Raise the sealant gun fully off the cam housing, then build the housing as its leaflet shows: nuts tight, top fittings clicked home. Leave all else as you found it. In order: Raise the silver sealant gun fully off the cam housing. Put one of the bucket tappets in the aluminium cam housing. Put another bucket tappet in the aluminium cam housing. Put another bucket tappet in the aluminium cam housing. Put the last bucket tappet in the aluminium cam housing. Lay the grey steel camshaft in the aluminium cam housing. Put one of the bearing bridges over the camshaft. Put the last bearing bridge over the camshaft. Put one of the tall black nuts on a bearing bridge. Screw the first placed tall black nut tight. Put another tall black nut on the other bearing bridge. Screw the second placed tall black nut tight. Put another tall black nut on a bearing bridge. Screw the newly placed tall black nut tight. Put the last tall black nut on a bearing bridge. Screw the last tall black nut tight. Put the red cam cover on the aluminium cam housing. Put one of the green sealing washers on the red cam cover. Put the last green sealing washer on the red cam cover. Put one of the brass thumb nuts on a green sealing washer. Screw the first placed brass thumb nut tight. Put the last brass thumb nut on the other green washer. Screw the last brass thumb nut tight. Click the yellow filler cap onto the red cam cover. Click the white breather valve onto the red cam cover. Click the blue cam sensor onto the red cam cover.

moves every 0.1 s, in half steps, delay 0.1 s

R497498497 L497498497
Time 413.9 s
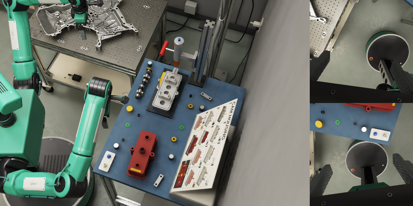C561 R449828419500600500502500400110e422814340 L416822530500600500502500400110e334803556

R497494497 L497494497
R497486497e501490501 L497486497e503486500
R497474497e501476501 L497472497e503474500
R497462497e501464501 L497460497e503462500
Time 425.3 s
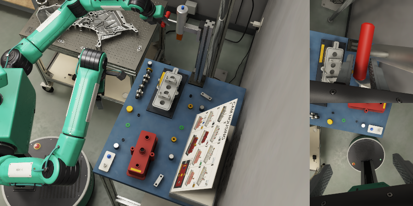C561 R449785419500600500502500400110e422771340 L512811529555582515582450470038e406808556

hold
L496496490
L484486468501498499500
L469490444500498500500
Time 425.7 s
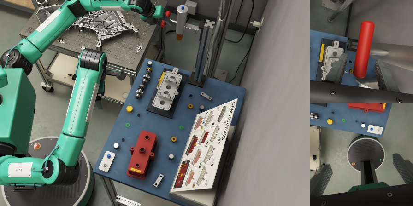C561 R449785419500600500502500400110e422771340 L511810528555582516582451471050e406808555

L452516432500500506500
L446554444501500513500
L449588469502500518500e492526514
L456608493500502523496
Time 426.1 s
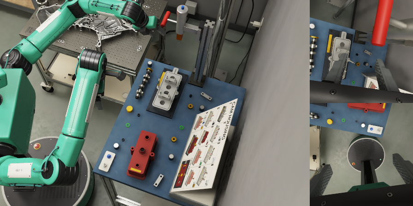C561 R448785418500600500502500400110e422771340 L502817516551584517584455471050e406809556

L462612510499502524500
L465610519502502524500
L468610527503500523500
L472606534503500523500e483532517
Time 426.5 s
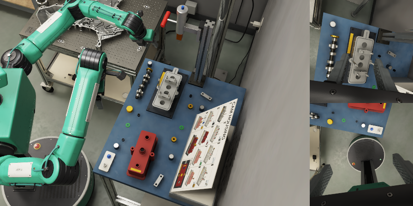C561 R449785419500600500502500400110e422771340 L494840519536592517590470469046e402817560

L480608543503502523500
L489602551502502521500
L493600558502502521500
L495596559503502520500
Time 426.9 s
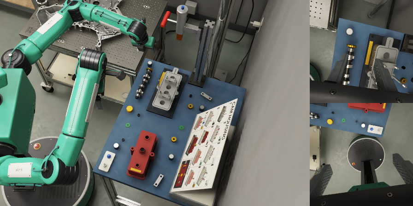C561 R449785419500600500502500400110e422771340 L491863528522596518594485468046e399824564

L497596554503502517500e506528497
L499590544503502514500e508522494
L499576530503500511500
L497562517
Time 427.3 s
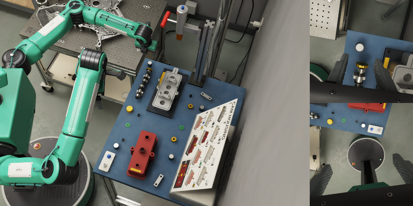C561 R449785419500600500502500400110e422771340 L491883539510598519594497467046e399830564

L497542506501500501500
L497526500
hold
L499500496
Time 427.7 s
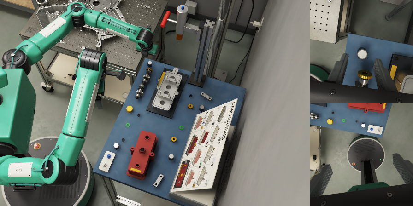C561 R449785419500600500502500400110e422771340 L491892541508598520594499467046e400834563

hold
hold
L501520499499502501500
L506542500
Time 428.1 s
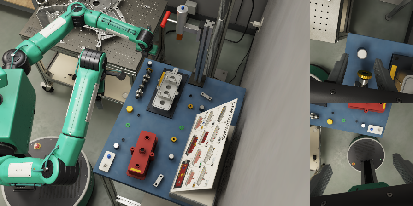C561 R449785419500600500502500400110e422771340 L491892541508598520594499467046e400834563

L507554499
L506548497
L501536496500500500500
L500522497
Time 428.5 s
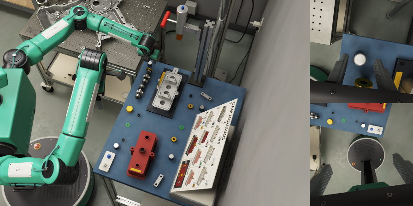C561 R449785419500600500502500400110e422771340 L493903541507598519594500466046e401838562

L499510499
hold
hold
L497496497500500500460
L497496497500500500460
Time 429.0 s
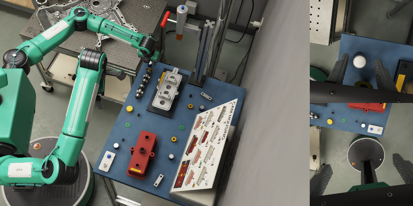C561 R449785419500600500502500400110e422771340 L493906541507598519594500466046e402840561

L499496499500500500462
L499498499
hold
hold
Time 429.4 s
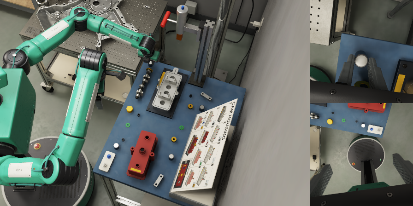C561 R449785419500600500502500400110e422771340 L493906541507598519594500466024e402840561

L501474493
L511448486e517478489
L534434466
L552442447
